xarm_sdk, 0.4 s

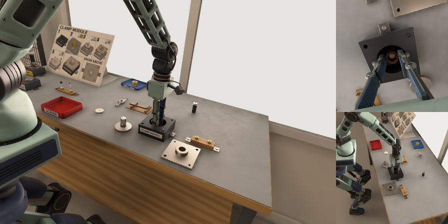R 441 -196 44, 0 0 -100, -99 -16 0, 31. Base. Camera -116 -554 468, 76 43 -49, 54 -83 11
arm.set_servo_cartesian([440.6, -196.3, 44.0, 179.9, -0.1, -80.6])
arm.set_gripper_position(192)
base.move(0.0, 0.0, 0.0)

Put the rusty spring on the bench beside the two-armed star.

arm.set_servo_cartesian([440.9, -193.2, 77.4, 179.9, -0.1, -80.6])
arm.set_gripper_position(135)
base.move(-0.1, 0.2, 0.0)
